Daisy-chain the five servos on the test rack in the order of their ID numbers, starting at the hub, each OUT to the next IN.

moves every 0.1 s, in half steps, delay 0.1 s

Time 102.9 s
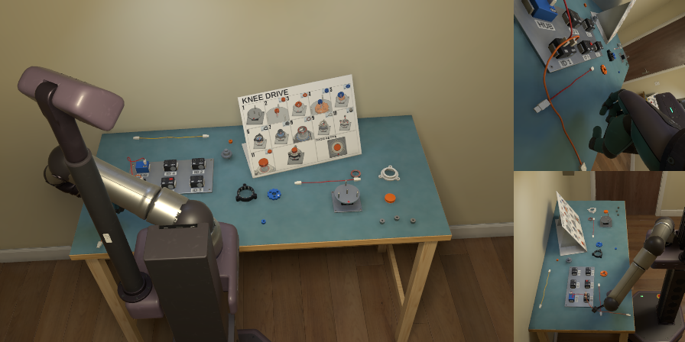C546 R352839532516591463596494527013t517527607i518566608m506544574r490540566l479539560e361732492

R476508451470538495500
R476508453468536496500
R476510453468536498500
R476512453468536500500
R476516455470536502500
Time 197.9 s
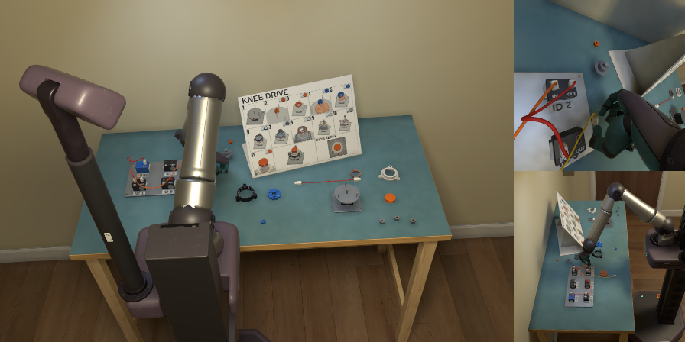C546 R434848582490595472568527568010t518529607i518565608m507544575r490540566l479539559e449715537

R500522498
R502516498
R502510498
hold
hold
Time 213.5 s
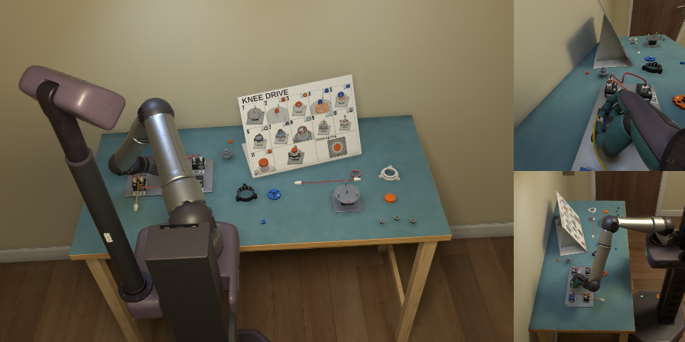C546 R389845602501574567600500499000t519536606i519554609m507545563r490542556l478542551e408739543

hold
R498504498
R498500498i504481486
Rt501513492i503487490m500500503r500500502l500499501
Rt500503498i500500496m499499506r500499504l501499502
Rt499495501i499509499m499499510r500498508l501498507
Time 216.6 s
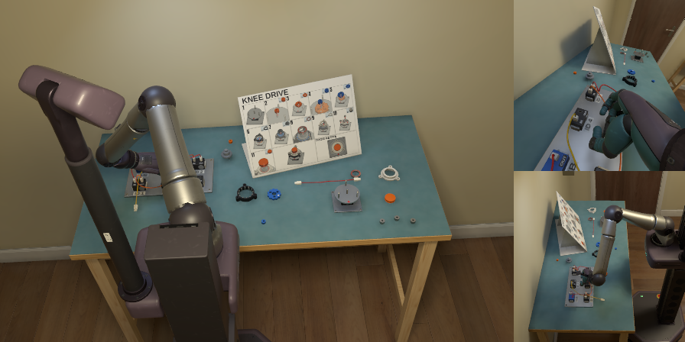C546 R385832584505589545600494501013t517528606i517566608m506544574r490540566l479539560e412725539

R450498419452504490500
R450498421450504490500
R452500421450504490500
R452506423450504492500
R456518426452506490500
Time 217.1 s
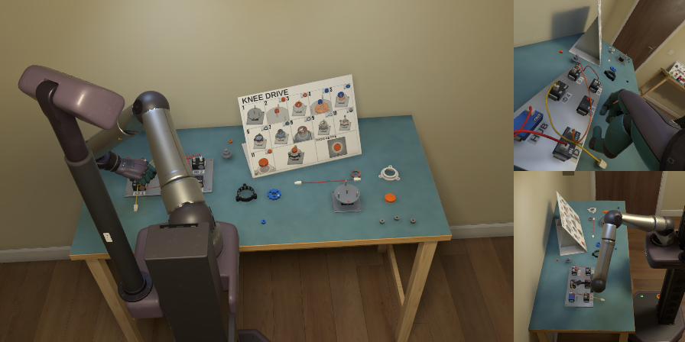C546 R374832567512599511599488502013t517528606i517566608m506544574r490540566l479539560e407731540

R457530432452506490500
R469544448454506490500
R480552467458506492500
R493548484466506494500
R500538492474506495500
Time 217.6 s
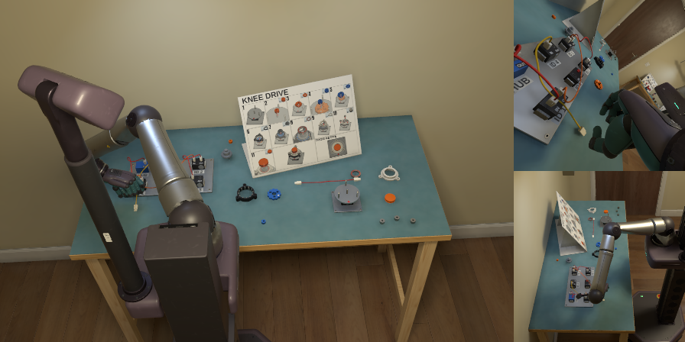C546 R367838554519596480598482503013t517528606i517566608m506544574r490540566l479539560e399745541

R502524498484504497500
R502514498490502498500e486522495
hold
hold
hold
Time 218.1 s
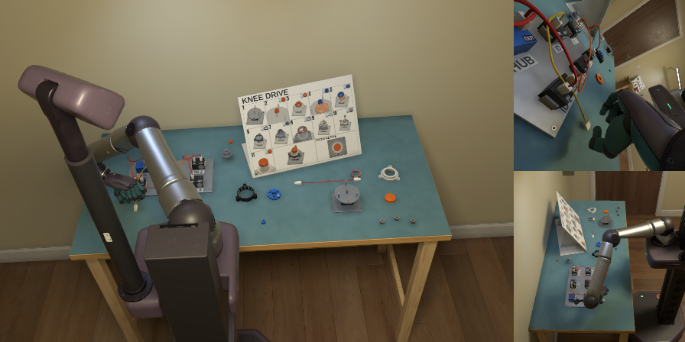C546 R366845552521591465598479503013t517528606i517566608m506544574r490540566l479539560e396753541

hold
R502508500498502500500
R504518500494502500500
R504526500490504499500
R504528500488504501500
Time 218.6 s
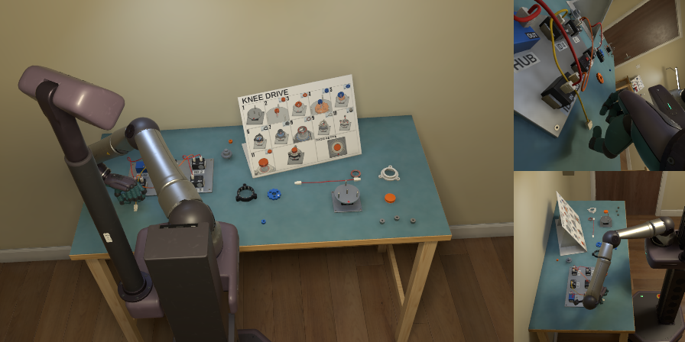C546 R366846552521590462598479503013t517528606i517566608m506544574r490540566l479539560e396754541

R504526500488506501500
R504526500488506501500
R502522500
R502518498
hold
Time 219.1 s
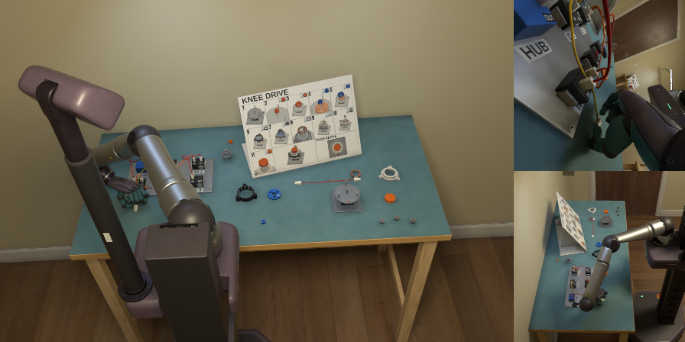C546 R366852552519587454598479501013t517528606i517566608m506544574r490540566l479539560e396762541

R502504498
hold
Rt501504501i501495500
Rt501504501
Ri501495500
Rt500502501i500495500
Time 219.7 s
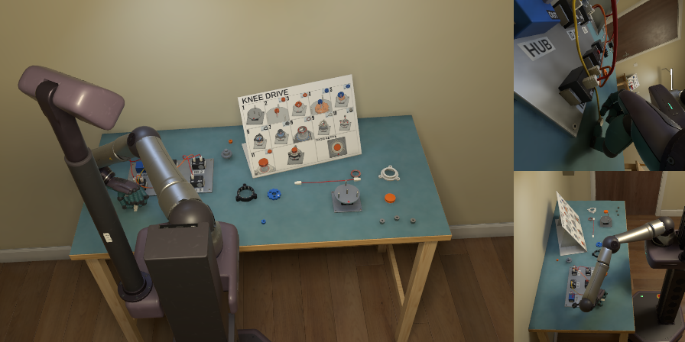C546 R366853552519587454598480501008t517530606i518563608m506544574r490540566l479539560e395763541

Ri500495500
Rt500498500i500495500
Rt501496500i501494500
Rt501503498i501496497m500500499r500500499l500500499
Rt502510496i502492494m500500497r500500497l500500497
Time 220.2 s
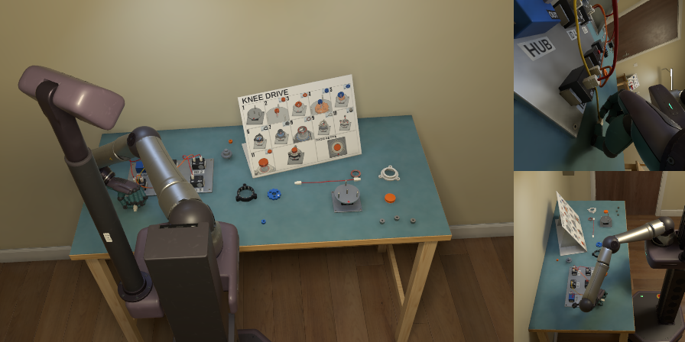C546 R366853552519587455598479501004t517532606i518558609m506544574r490540566l479539560e395763541

Rt502515494i502490492l501500497
Rt502509497i501493496m500500497r500500497
Rt501504498i500495497m500500497r500500497l501501497
Ri501495497m500500497
Rm500500497r500500497
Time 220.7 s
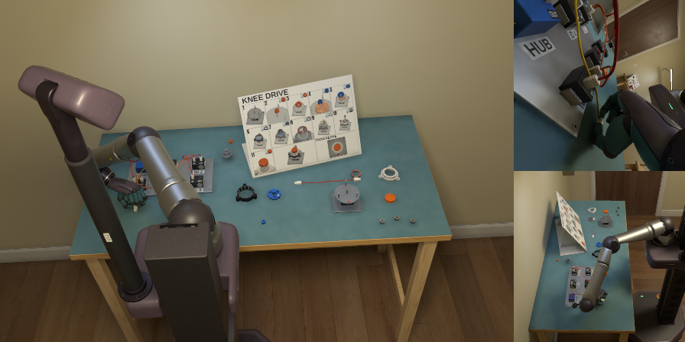C546 R366853552519587455598479501001t517534606i518557608m506544570r490540562l479539556e395763541

Rt501503498m500500497r500500497l500500498
hold
R502498498m500500497r500501497l500500498
R500494498
R498488500
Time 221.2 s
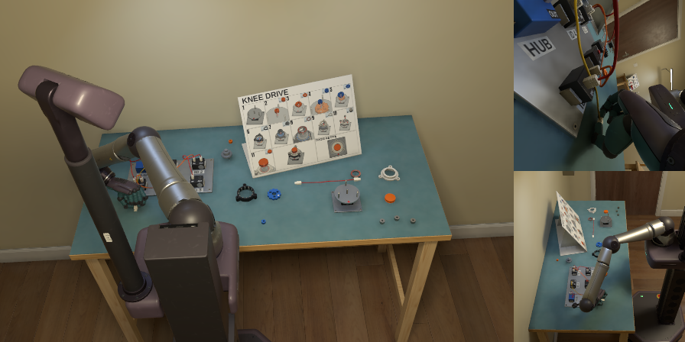C546 R366853552519587455598479501001t517534606i519557608m506544566r490540558l479540553e395763541

R496480500m500501498r500501499l500501499
R494474502
R492468502
R492462504500498500500r499501499l500501499
R490450505504494500500
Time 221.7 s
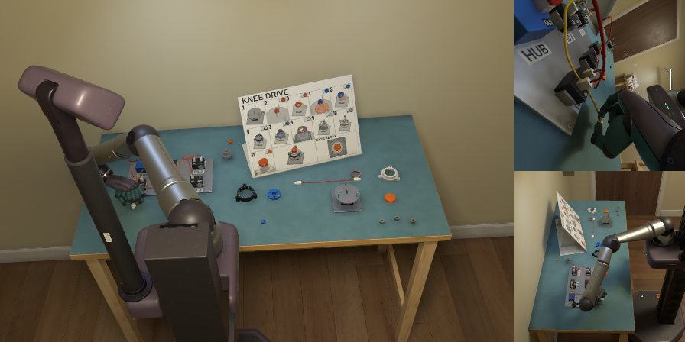C546 R365849553519587455598479501002t518534606i519557608m506545563r490542557l478541552e395761541

R490442507508486500500e489444485
R491430512516476503500e485420481
R493420516520468505500e489404477
R499414520524464507500e505396478
R507414522524462509500
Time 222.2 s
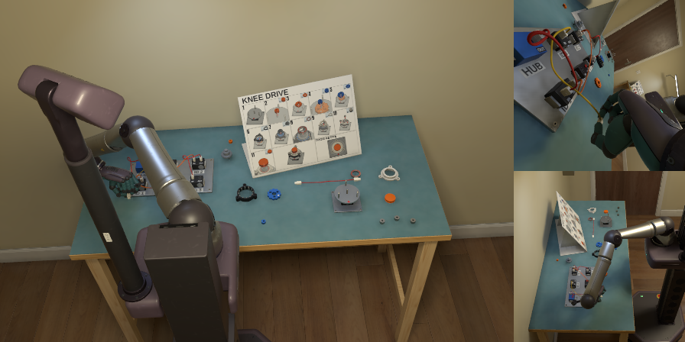C546 R363837555522590463597480511002t518534606i519557608m506545563r490542556l478542551e393749539

R519418525526460509500
R531424528525460511500
R547434528523460513500
R563448529523460513500
R577462528523460515500
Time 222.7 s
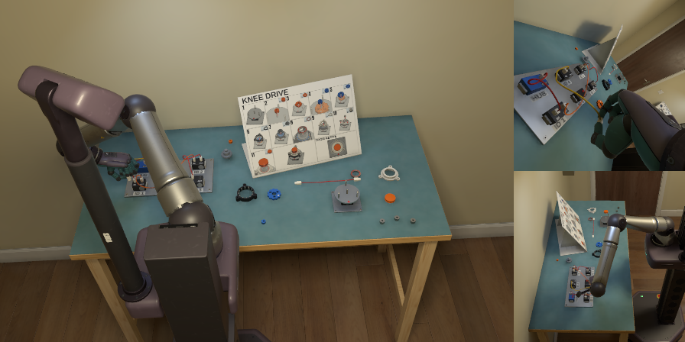C546 R367821562523596487592483535002t518534606i519557608m506545563r490542556l478542551e401726535

R583474526523460515500r500501500
R587482524521460517500i501494496
R589488522519460519500t500505497i501492495
R591494523519460521500t500503498i501494496
R591500521519460521500t500505497i502492495
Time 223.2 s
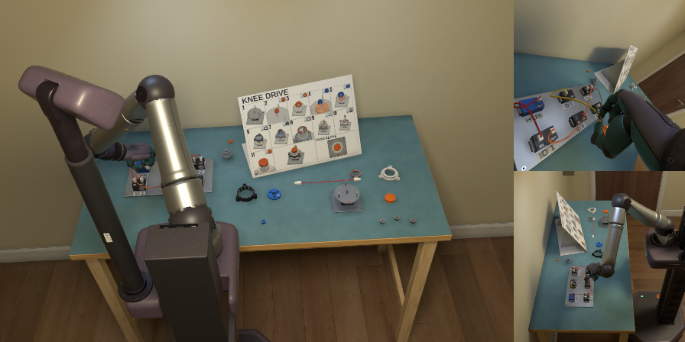C546 R381816568514599506582486556002t518534606i519557608m506545563r490543556l478542551e418708529

R589506520517462521500t500506497i502491495
R589510518517462523500t500508496i502490494
R589516518515462525500t501509495i502489493
R589520516513460525500t501510495i502487492
R587524514513460527500
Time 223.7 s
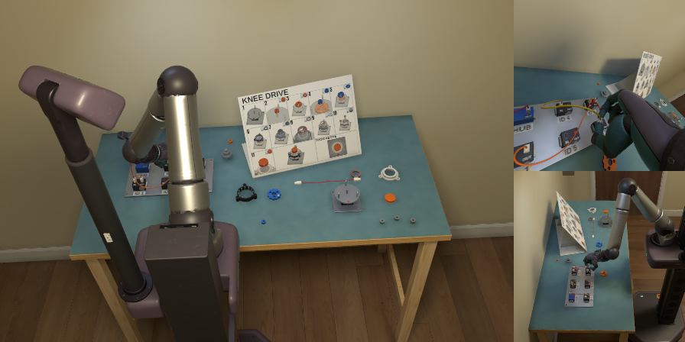C546 R400817574492598521563489577002t517535605i519557608m506545563r490543556l478542551e435698522

R587528514511460527500t502512494i501486491e618514500
R583536514509460528500e644536509
R579544514509460528500e670562511
R569554513506462530500e686588507
R560562511506462530500e694614498
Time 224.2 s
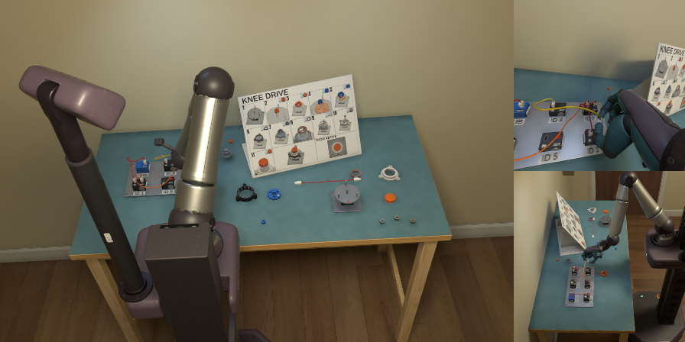C546 R415823577470593522542493590002t517534606i518557608m506545563r490543556l478542551e460701522

R544564510504462530500
R532560508504462530500
R520548507502464530500
R514536507503466528500
R510524506501472522500
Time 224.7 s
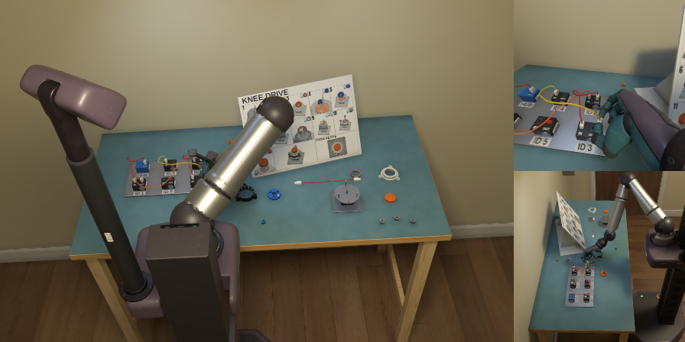C546 R424836578445583510514497599002t517534606i518557608m506545563r490543556l478542551e496726518

R508516506501480518500
R506510506
R502504504502496506500t501509496i502489494
R500500502t501505498i502492496r500500499
hold
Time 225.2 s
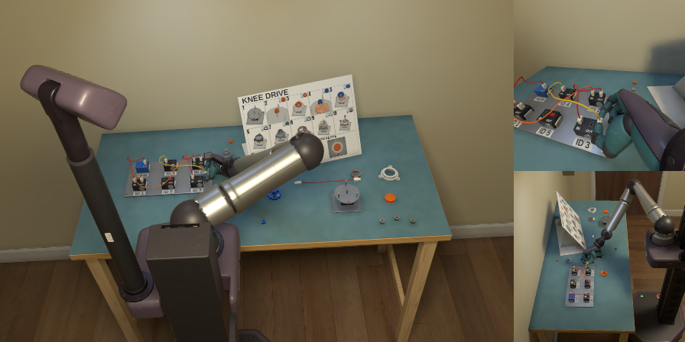C546 R426840579434576502500498600002t517534606i518557608m506545563r490543556l478542551e512746507

hold
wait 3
R498500498
hold
hold
R492498498500498502500
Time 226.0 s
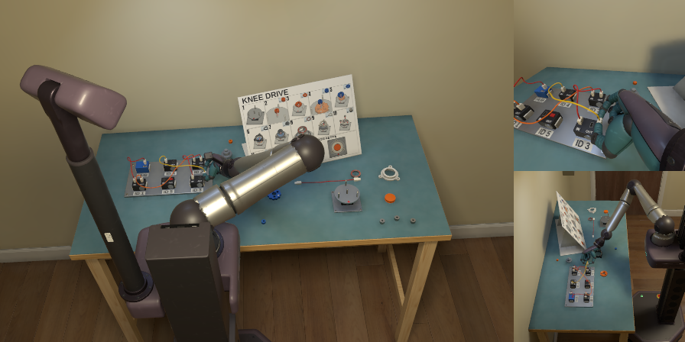C546 R425840579434575502500497600002t518534606i520556608m506545563r490543555l478542551e513747507

R484496497500496504500
R478498499500496504500
R476500499500496504500
R478502499500496504500
R482504499500496504500
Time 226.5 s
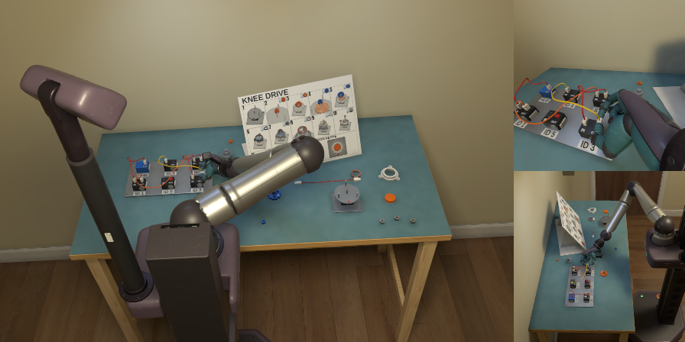C546 R423840579433574501498498600002t518534606i520556608m506545563r490543555l478542551e513749508

R488504499
R492504498
R496504498
R498506498
R500506498
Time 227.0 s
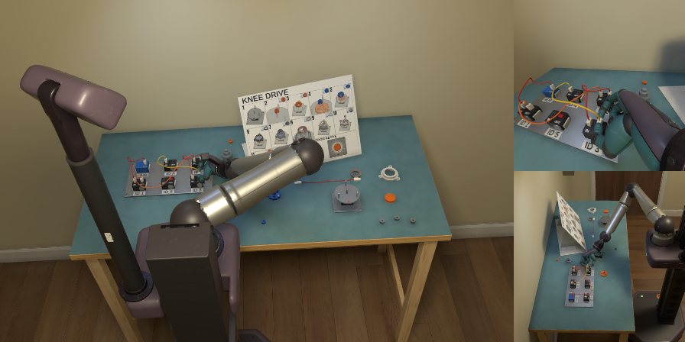C546 R420841579431573499497498600002t518534606i520556608m506545563r490543555l478542551e513752509

R500506498
hold
hold
Rt500507497i500492495
Rt501509496i501490494
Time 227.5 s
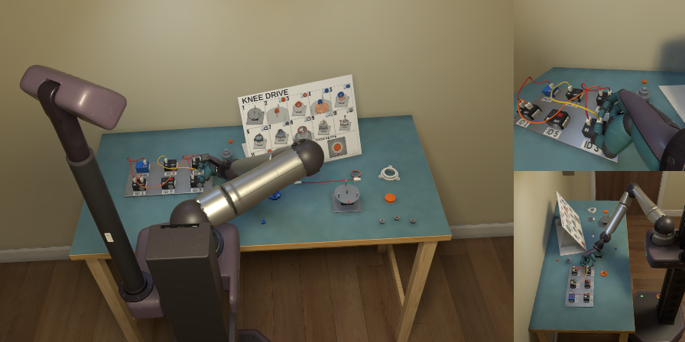C546 R420842579431573499497498600002t518534606i520556608m506545563r490543555l478542551e513753509

Rt501510495i502489493
Rt501512494i503488493
Rt501517490i503483488r500500501
R498502498t502518489i503482487
R498504496500494500500t502519489
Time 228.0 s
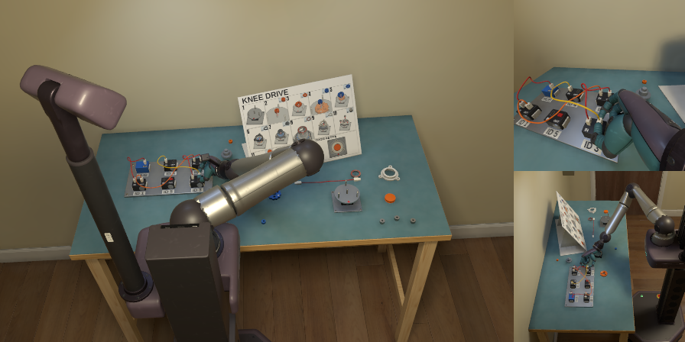C546 R420842579431573499497498600002t518534606i518556608m506545563r490543556l478542551e513753509

R498506496500482500500i504481487
R498506496500484500500
R498508496500500500500
R498508494500522500500
R496508494500536500500
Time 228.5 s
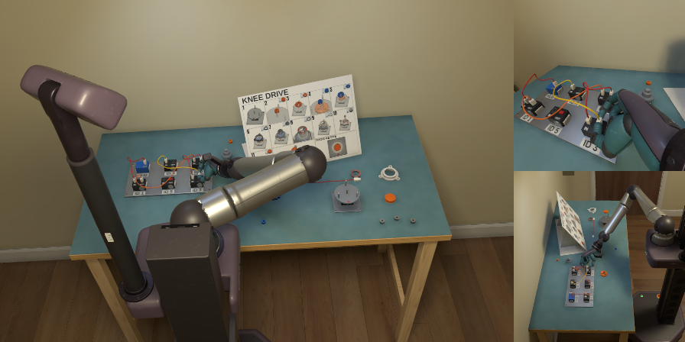C546 R420842579432573496492497600002t519534606i519556608m506545563r490543556l478542551e514757507

R498508494
R498508496498502500500
R498508498498476500500
R498508498498460500500
R500508498500472500500
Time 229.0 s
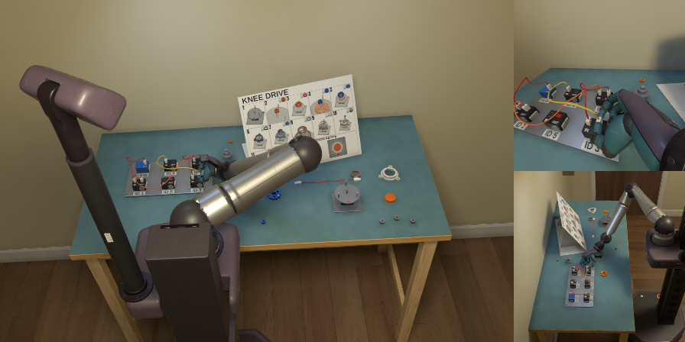C546 R420842579432573500497498600002t519534606i519556608m506545563r490543556l478542551e511751511

R500508496500498500500
R500508494500516500500
R498508494500518500500
hold
hold
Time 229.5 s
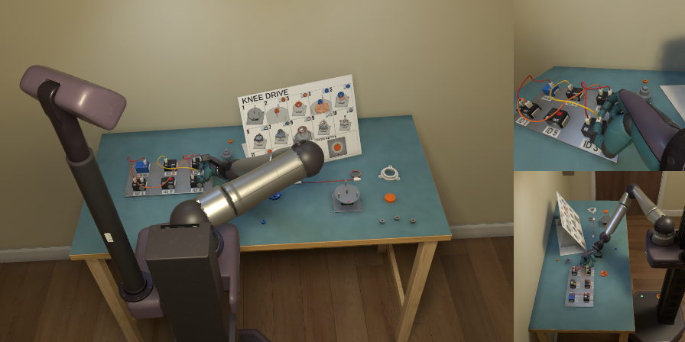C546 R420843580432573499496498600002t520534606i519556608m506545563r490543556l478542551e513754509

hold
hold
R498506494500514502500t499519489i504481486r500500499e481474523
R498506494500524502500
R498508494500510500500
R498510496498486500500
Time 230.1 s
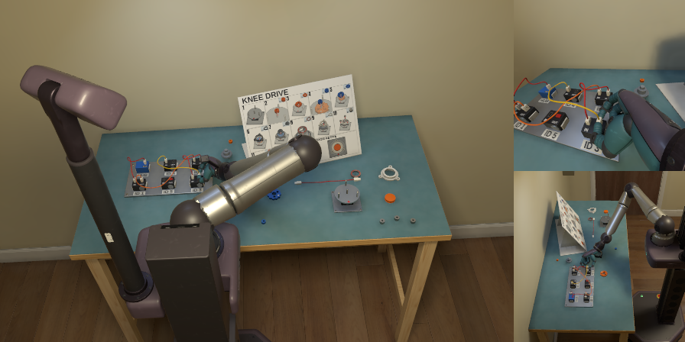C546 R420843580431572504503497600002t519534606i519557608m506545563r490543556l478542551e510749512

R500510498498466500500
R502512498498462500500
R502512496500484500500
R500512494500512500500
R500512494500534500500
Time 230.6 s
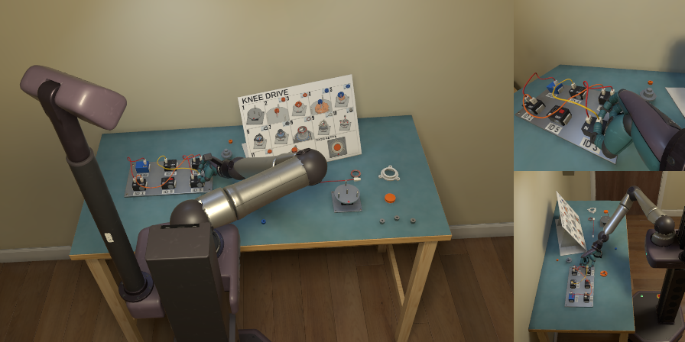C546 R420843579431572493488498599002t519534606i519557608m506545563r490543556l478542551e515760506

R498510494500538500500
R498506496500516500500
R498508496500490500500
R500508498498472500500
R500508498498472500500
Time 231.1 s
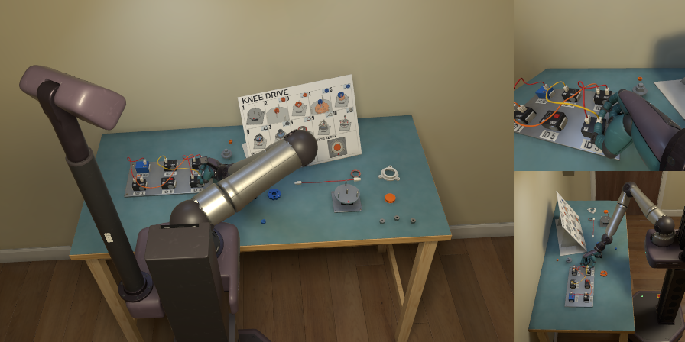C546 R420844579431573503502497600002t518534606i518557608m506545563r490543556l478542551e510749513

R500508496498488500500
R500508496500506500500
R500508494500512500500
hold
R500508496
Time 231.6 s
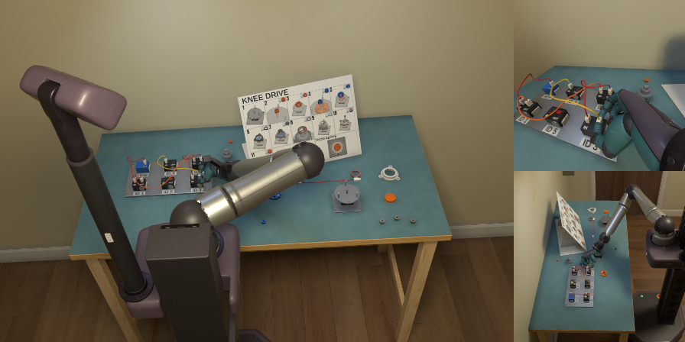C546 R420844579431572498495498600002t519534606i518557608m506545563r490543556l478542551e513755510

hold
hold
R500504496
R500500496t499514493i503484490
Rt499505498i501494497
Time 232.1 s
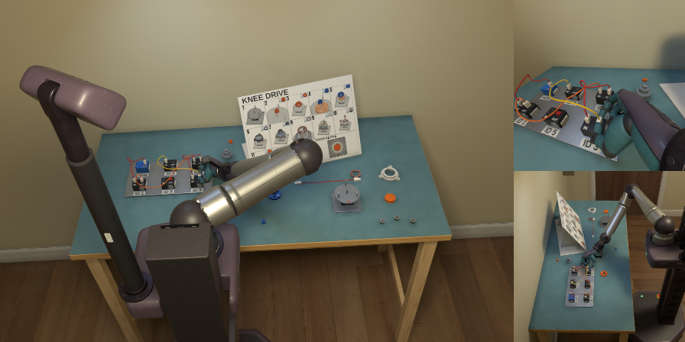C546 R420844579431572499497498600002t519534606i519557608m506545563r490543556l478542551e512753510

Rt500499500i500501500
Rt500496501i499503500
Rt500494502i499505500
Rt499493500i499508499m500499505r500498504l500498504
Rt499498499m500498507r500499504l500499503
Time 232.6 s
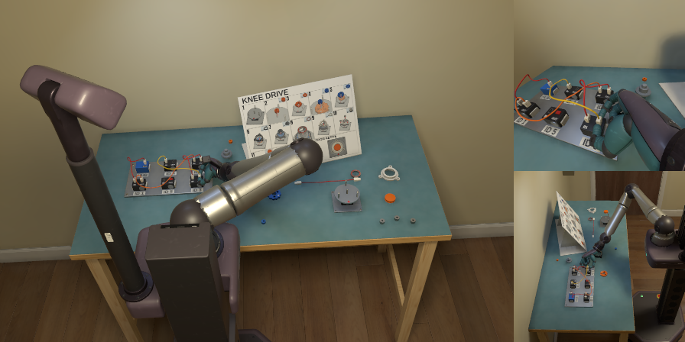C546 R420844579431572499497498600008t519529607i518560608m506545563r490543556l478542551e512753510

Rt499501499i499503500m500499509r500498507l501498506
R498498498t499498500i499504500m500500506
R498496498m500501504r500500504l500500503
R498494498i500503500r500500502l500500502
R500494498m500500502r500500502l500500502
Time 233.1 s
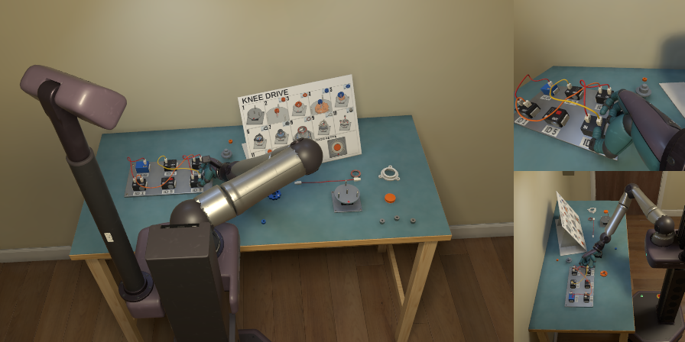C546 R420844579431572499497498600015t517526607i517568608m506544573r490541563l478540557e512753510

R500494498l501499502
Rr500500502
hold
hold
R504494498t500501500i500499500
R512486499t500503499i500497499m500500499r500500499
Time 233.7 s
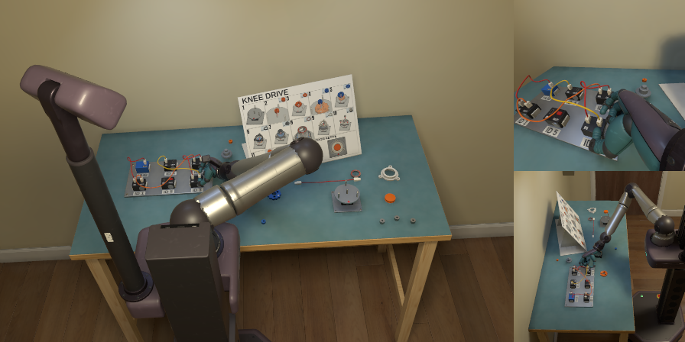C546 R420843579431572499497498600016t517525607i517569608m506543574r490541566l479539559e512752510

R522476497t500501500i500499500m499500500r500499500
R530468496500500498500t500503499i500497499m500500499r500500499
R538458492500500492500t500499500i500500501m500500501r500500501
R549452488501500484500t500502499i500497499m500500499r500500499
R565454489503500474500t500500501i500501500m500500501r500500501
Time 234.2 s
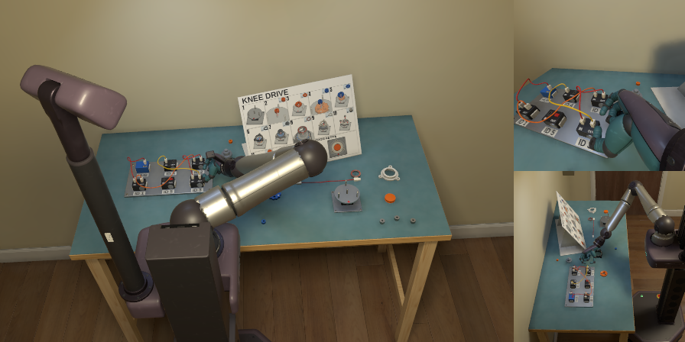C546 R426838578433574499497498600013t517527606i517566608m506543574r490540566l479539559e514749505

R583464490504500468500
R604482493504500464500m500500501
R622500496504500462500t500499500
R634512499504500462500
R636516499504500462500
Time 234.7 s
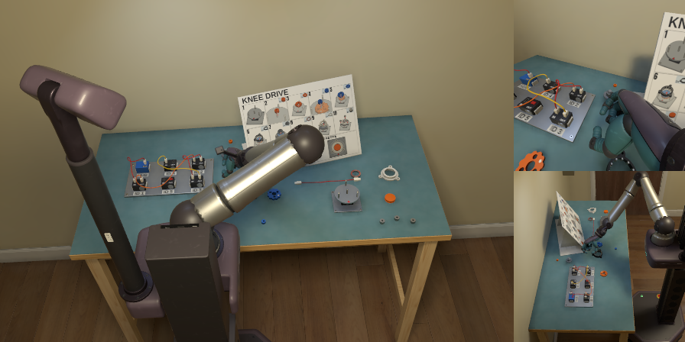C546 R447833577452588501496496600013t517528607i517567607m506543575r490540566l479539559e512730498

R636518497502500462500
R636516497504502462500
R634518495504502462500
R634516497504502462500
R634518497504500462500
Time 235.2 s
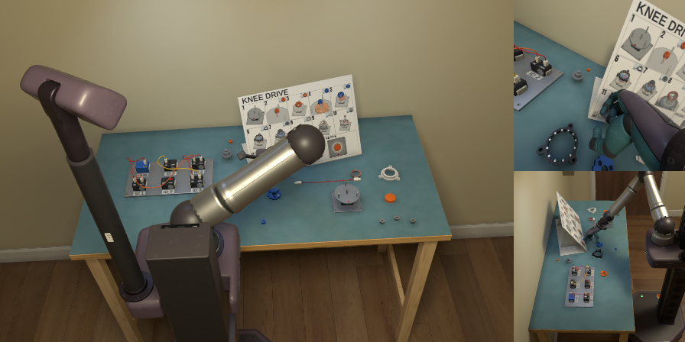C546 R473837577474597504496495600013t517527607i517567607m506543575r490540566l479539559e511724492

R634518497504502462500
R626520496504502462500
R610520496504502462500e447462563
R588520498504502462500e423460594
R568522499504502462500e410466610
